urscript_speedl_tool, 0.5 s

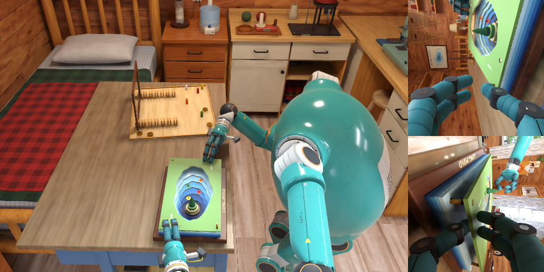R 20 849 926, -35 31 -88, -8 -95 -30, 5, tips 0 -13 145, 12 9 146, -12 9 146. L -95 826 609, -19 19 96, 2 98 -19, 11, tips 0 15 145, 12 -12 146, -12 -14 147. Base. Camera 1765, 0 62 78, 100 0 0

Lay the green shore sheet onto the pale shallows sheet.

speedl(in_tool([-0.013, -0.011, -0.041, 0.00, 0.00, 0.00]), a=5) # right
rq_move(236) # right
set_thumb([0.000, -0.004, 0.001]) # right
set_index([0.000, 0.002, 0.000]) # right
set_middle([0.000, 0.002, 0.000]) # right
speedl(in_tool([-0.023, -0.233, 0.016, 0.21, -0.16, 0.36]), a=5) # left
rq_move(225) # left
set_thumb([0.000, 0.002, 0.000]) # left
set_index([0.000, -0.004, 0.000]) # left
set_middle([0.000, -0.002, 0.000]) # left
set_base([0.000, 0.000, 0.000])
